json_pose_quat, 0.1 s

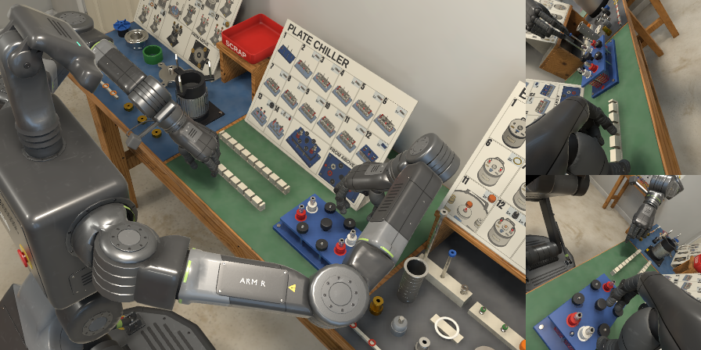R 496 -286 172, -4 0 -100, -37 93 1, 40, tips 14 19 124, 24 74 126, 7 75 125, -10 41 63, -22 40 57. L 351 70 89, 18 7 -98, -39 92 -1, 23, tips 15 -20 125, 15 -74 126, 6 -43 74, -10 -40 66, -21 -39 60. Base. Camera -105 -747 1103, 41 53 -75, 79 -61 0
{"right": {"position": [0.496, -0.286, 0.172], "rotation": [0.017, 0.191, -0.981, -0.003], "gripper": 0.040, "thumb": [0.014, 0.019, 0.124], "index": [0.024, 0.074, 0.126], "middle": [0.007, 0.075, 0.125], "ring": [-0.010, 0.041, 0.063], "little": [-0.022, 0.040, 0.057]}, "left": {"position": [0.351, 0.070, 0.089], "rotation": [0.094, -0.198, 0.975, 0.017], "gripper": 0.023, "thumb": [0.015, -0.020, 0.125], "index": [0.015, -0.074, 0.126], "middle": [0.006, -0.043, 0.074], "ring": [-0.010, -0.040, 0.066], "little": [-0.021, -0.039, 0.060]}, "base": [0.000, 0.000, 0.000]}

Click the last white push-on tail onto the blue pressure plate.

{"right": {"position": [0.482, -0.319, 0.201], "rotation": [0.013, 0.128, -0.992, -0.003], "gripper": 0.041, "thumb": [0.015, 0.019, 0.124], "ring": [-0.010, 0.041, 0.064], "little": [-0.022, 0.040, 0.058]}, "left": {"index": [0.015, -0.073, 0.126]}}
